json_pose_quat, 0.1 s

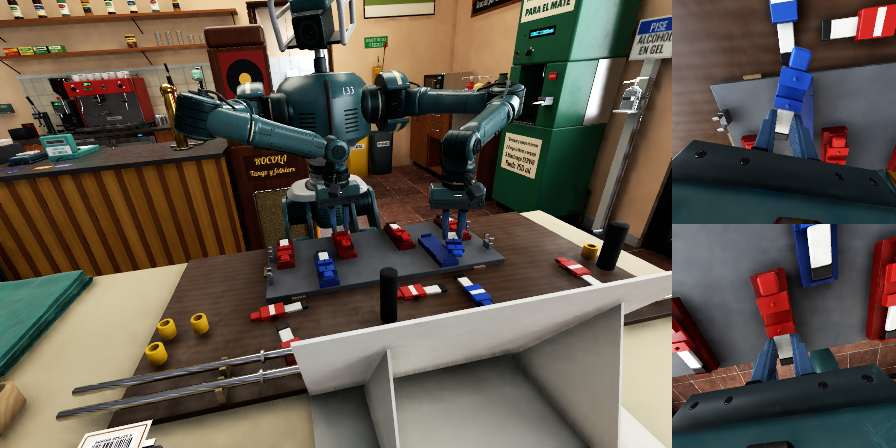R 316 -22 74, 0 0 -100, 0 -100 0, 21. L 458 223 85, 0 0 -100, -34 -94 0, 21. Base. Camera 1054 -136 438, -90 13 -43, 17 98 -7
{"right": {"position": [0.316, -0.022, 0.074], "rotation": [0.001, -1.000, 0.000, -0.001], "gripper": 0.021}, "left": {"position": [0.458, 0.223, 0.085], "rotation": [0.001, 0.985, -0.173, 0.002], "gripper": 0.021}, "base": [0.000, 0.000, 0.000]}

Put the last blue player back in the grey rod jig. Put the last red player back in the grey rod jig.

{"right": {"position": [0.316, -0.021, 0.074], "gripper": 0.000}, "left": {"position": [0.429, 0.205, 0.083], "rotation": [-0.001, 0.999, -0.036, -0.003], "gripper": 0.000}}
